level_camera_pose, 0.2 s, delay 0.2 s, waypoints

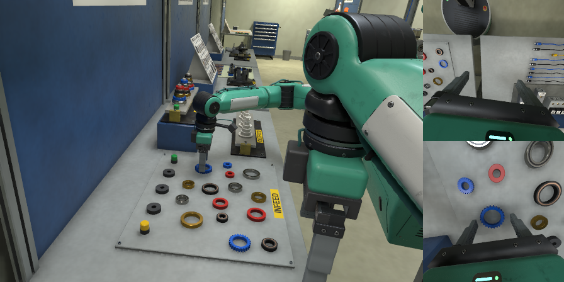R 6 506 970, 1 100 0, -8 0 -100, 76. L 133 244 292, 0 100 1, -24 1 -97, 110. Camera 537, 3 40 92, 100 -7 0
R501627492501600500492500400076 L533561323500600501476501403110

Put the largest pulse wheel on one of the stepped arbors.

R502628493500600500492500400076 L533561323500600500476500403110
